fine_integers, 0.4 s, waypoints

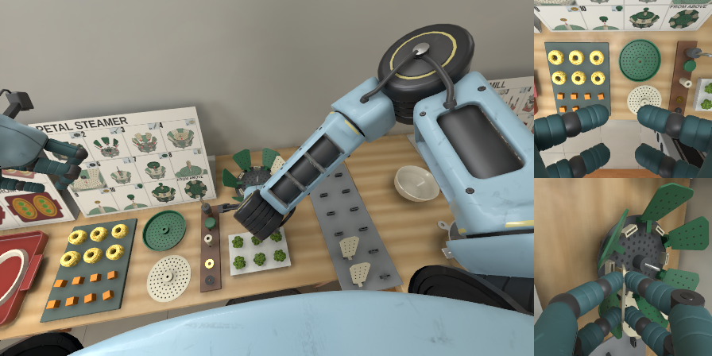R 391 -25 116, 57 -4 -82, 82 -1 57, 0, tips 18 -6 132, 19 8 131, -19 7 131, -19 -7 131. L 368 323 322, 0 0 -100, 0 -100 0, 20, tips 19 18 109, 19 -18 109, -19 -18 109, -19 18 109. Base. Head -9 57. Camera 122 -9 637, 53 -8 -84, -15 -99 0
39068,-2486,11566,18849,18384,5539,0,1843,-590,13164,1857,821,13142,-1857,687,13121,-1857,-749,13076,36772,32310,32160,31413,3,-32,1975,1857,1781,10892,1857,-1814,10920,-1857,-1813,10920,-1857,1774,10923,0,0,0,-1517,9984

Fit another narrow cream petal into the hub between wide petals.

38925,-2554,10790,18855,18379,5539,0,1843,19,12922,1857,-193,12672,-1857,-133,12784,-1857,132,12684,36768,32289,32165,31424,1,-28,1983,1857,1797,10901,1857,-1841,10934,-1857,-1840,10934,-1857,1816,10957,-9,18,1,-1503,9979
